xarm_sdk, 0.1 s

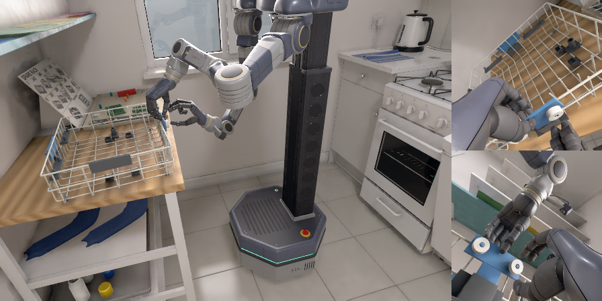R 476 51 925, 100 9 -1, 1 1 100, 38, tips 15 20 124, 24 73 125, 6 73 125, -10 41 64, -21 40 58. L 517 98 954, 0 0 -100, -99 -12 0, 1, tips 15 -39 124, 20 -55 125, 4 -55 125, -12 -54 122, -28 -53 109. Base. Camera 496 1066 1328, -18 -85 -50, -97 24 -6
right.set_servo_cartesian([476.1, 51.4, 924.7, 90.4, 0.3, 95.4])
right.set_gripper_position(337)
right.move_thumb(14.8, 20.0, 124.2)
right.move_index(24.0, 73.0, 125.1)
right.move_middle(6.3, 73.1, 125.3)
right.move_ring(-10.0, 40.9, 64.5)
right.move_little(-21.4, 39.8, 58.2)
left.set_servo_cartesian([516.7, 97.7, 953.6, 179.9, -0.1, -83.3])
left.set_gripper_position(13)
left.move_thumb(15.2, -38.8, 124.1)
left.move_index(20.4, -55.5, 125.2)
left.move_middle(3.6, -55.1, 125.0)
left.move_ring(-12.2, -54.5, 122.0)
left.move_little(-27.7, -52.8, 109.2)
base.move(0.0, 0.0, 0.0)

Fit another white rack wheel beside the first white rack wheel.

right.set_servo_cartesian([475.1, 51.3, 923.8, 90.3, 0.3, 95.4])
right.set_gripper_position(335)
right.move_thumb(14.6, 20.0, 124.1)
right.move_index(23.9, 72.5, 125.1)
right.move_middle(6.3, 73.2, 125.2)
right.move_ring(-10.0, 39.9, 65.8)
right.move_little(-21.2, 38.8, 59.4)
left.set_servo_cartesian([516.9, 97.8, 953.6, 179.9, -0.2, -83.2])
left.set_gripper_position(0)
left.move_thumb(16.3, -52.9, 118.8)
left.move_index(20.1, -49.3, 123.0)
left.move_middle(3.9, -51.1, 123.2)
left.move_ring(-12.4, -51.3, 121.0)
left.move_little(-27.7, -52.7, 109.2)
base.move(-0.1, 0.0, 0.0)
